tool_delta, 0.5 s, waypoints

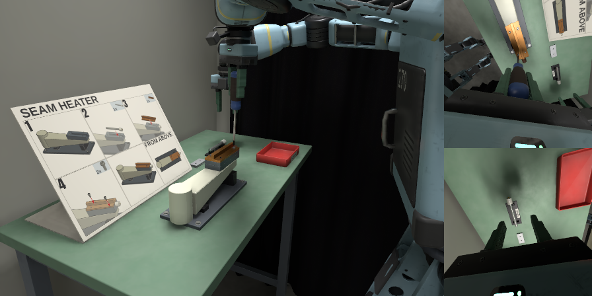R 21 228 1084, 1 100 0, 89 -1 -46, 52. L 39 123 808, -1 100 0, -49 -1 87, 29. Base. Camera 1239, 0 33 94, 100 -1 0

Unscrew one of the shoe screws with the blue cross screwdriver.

R500500501500500500500 L500498500500500628471 B500500500
